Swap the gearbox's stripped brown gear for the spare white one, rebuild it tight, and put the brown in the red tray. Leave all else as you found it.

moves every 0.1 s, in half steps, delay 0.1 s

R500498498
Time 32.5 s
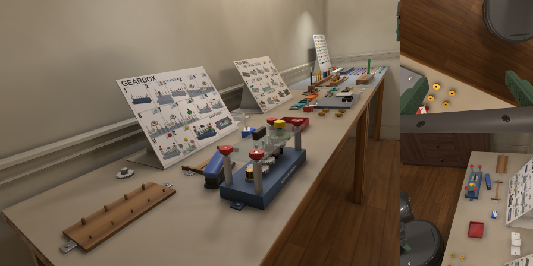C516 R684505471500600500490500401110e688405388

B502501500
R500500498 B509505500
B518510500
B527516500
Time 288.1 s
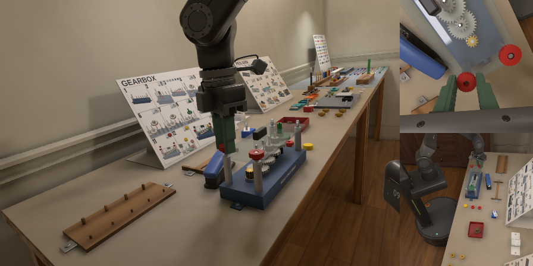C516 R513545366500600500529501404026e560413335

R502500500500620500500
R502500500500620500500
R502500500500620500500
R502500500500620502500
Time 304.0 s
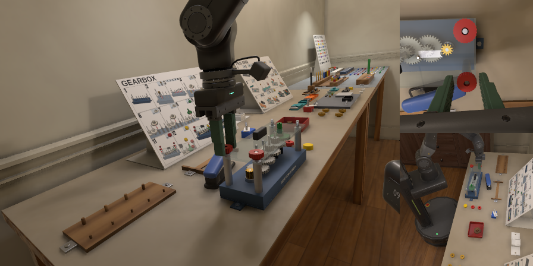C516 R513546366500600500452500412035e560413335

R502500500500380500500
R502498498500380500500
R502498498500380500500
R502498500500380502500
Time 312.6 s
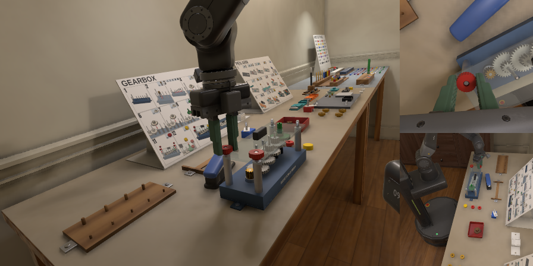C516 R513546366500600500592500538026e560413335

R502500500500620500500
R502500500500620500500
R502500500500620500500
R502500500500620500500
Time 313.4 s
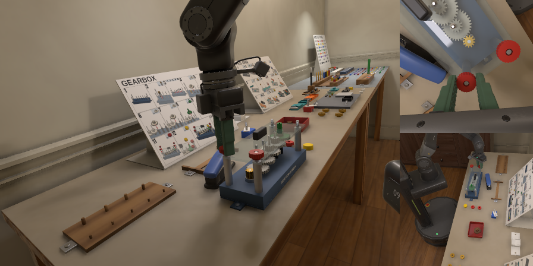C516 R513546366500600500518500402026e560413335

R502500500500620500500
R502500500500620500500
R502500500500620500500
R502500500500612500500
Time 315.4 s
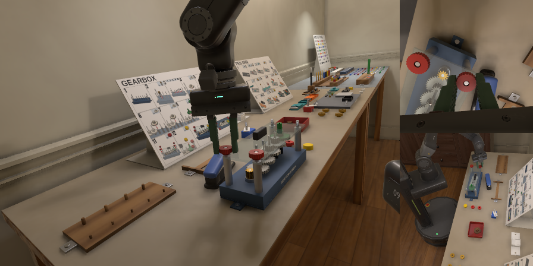C516 R513546366500600500402500517026e559413335

R502498500500518500500
R502498500500518500500
R502498500500518500500
R502498500500516500500
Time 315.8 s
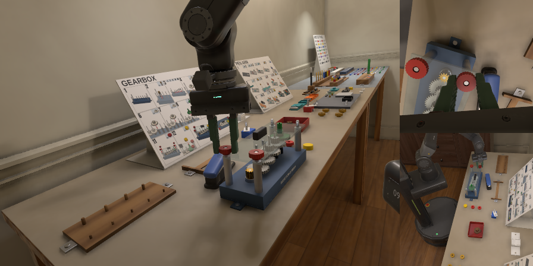C516 R513546366500600500404500529026e560413335

R502498500500498500500
hold
hold
hold
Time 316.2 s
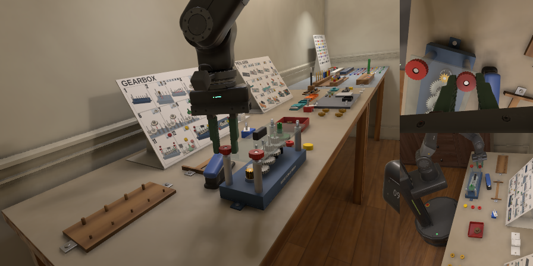C516 R513546366500600500405500530026e560413335

hold
R502498500500526500500
R502498500500552500500
R502498498500564500500
R502498498500564500500
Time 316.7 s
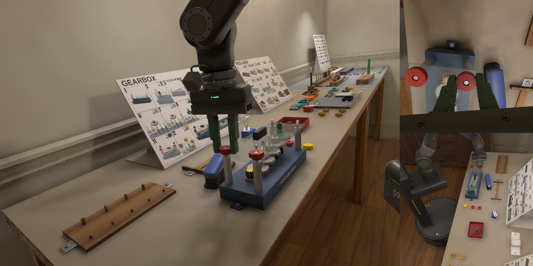C516 R513546366500600500414500550026e559413335

R502498500500546500500
R502498500500524500514
R502498500500510500511
hold
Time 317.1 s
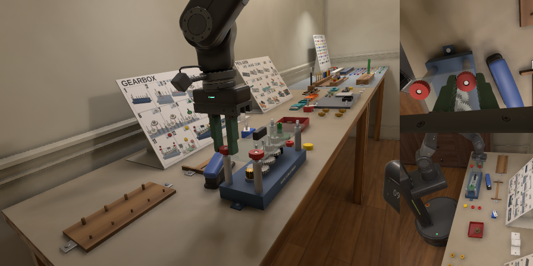C516 R513546366500600500430500571027e559413335

hold
hold
hold
hold
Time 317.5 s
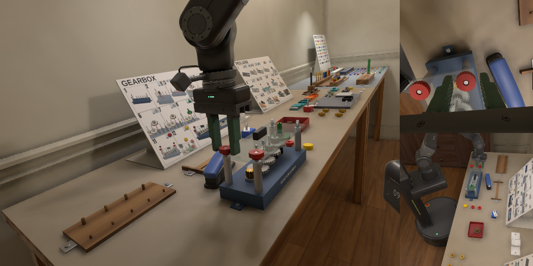C516 R513546366500600500431500572038e560413335

hold
R502474500500494502500
R504450504500484502500
R516446520500468500500
R529460543500456500500
R541480568500450500500
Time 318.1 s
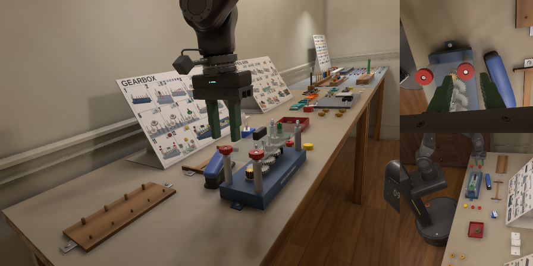C516 R514538368500600500422500563038e566410334

R553494587502450500500
R558506594502450500500
R560510594500448500500
R560510594500448498500
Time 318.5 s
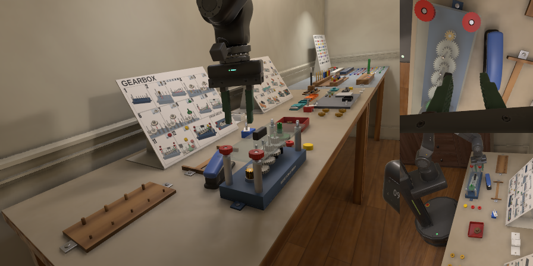C516 R524536385499600500405499531038e571410342

R558510594502450498500
R558514594502450500500
R558518594502450500500
R558522592502448500500
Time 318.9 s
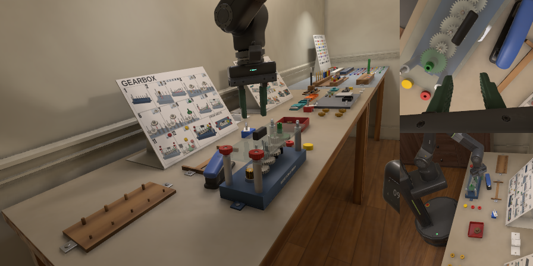C516 R537539406499600499400499493038e572412353

R558528590502448500500
R555540587502450500500
R549552579502450500500
R539566566502450500500
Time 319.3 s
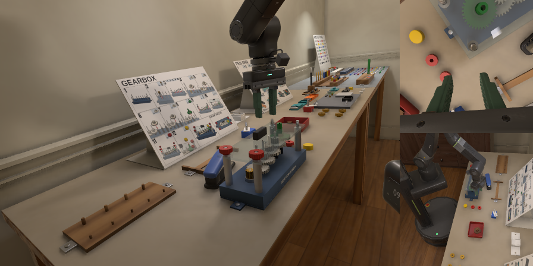C516 R549545425499600499410499457038e573418368

R531574549502450500500
R519572530502456500500
R510560515502464500500
R504534504502478500500
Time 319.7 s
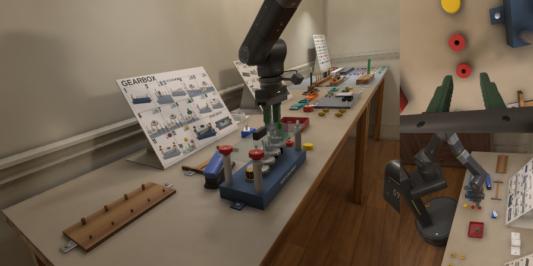C516 R556560437499600499431499428038e571428382

hold
hold
R500498498
R500500498
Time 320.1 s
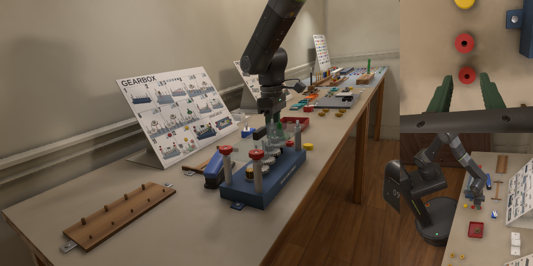C516 R556565438499600500438500421038e570431385

hold
hold
R500498496
hold
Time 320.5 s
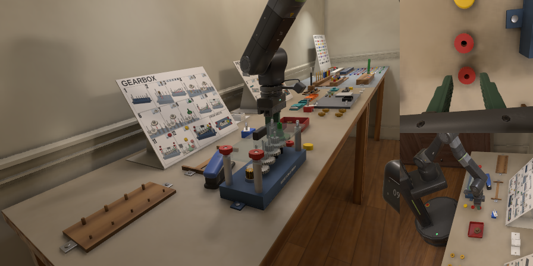C516 R556565438499600500438500422038e569431385

hold
hold
R500514500
R500526500
R500528500
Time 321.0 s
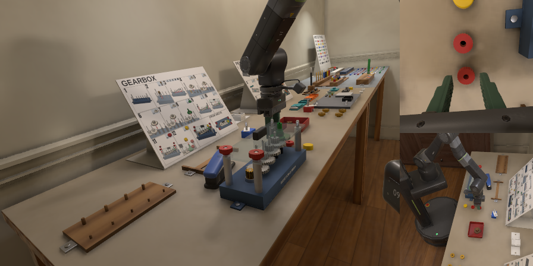C516 R556566437499600500438500422038e569431385

R500518498
R500510498
hold
R502500498
